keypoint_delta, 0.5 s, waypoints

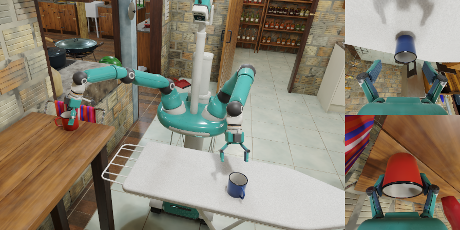R -505 708 1143, -32 93 -17, 47 0 -88, 78. L 307 729 880, 3 86 -50, 100 0 6, 96. Camera 1737, 2 50 87, 100 -5 0

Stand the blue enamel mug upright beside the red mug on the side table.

R500499501491501515508501483 L510527477
